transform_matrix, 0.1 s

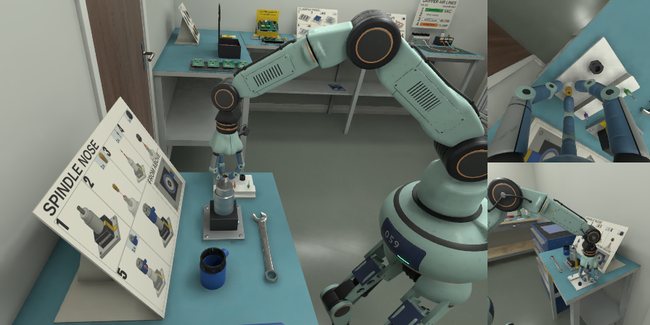R 482 -321 28, 1 0 -100, 1 100 0, 23, tips 0 -19 147, 17 10 146, -17 10 146. Camera 735 379 553, -34 -77 -54, -93 37 7
matrix: -1.000 0.008 0.010 0.482 0.008 1.000 -0.001 -0.321 -0.010 0.000 -1.000 0.028; gripper: 0.023; thumb: 0.000 -0.019 0.147; index: 0.017 0.010 0.146; middle: -0.017 0.010 0.146

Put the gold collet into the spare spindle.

matrix: -1.000 0.007 0.010 0.482 0.007 1.000 -0.001 -0.321 -0.010 -0.001 -1.000 0.028; gripper: 0.014; thumb: 0.000 -0.015 0.147; index: 0.013 0.008 0.146; middle: -0.013 0.008 0.146
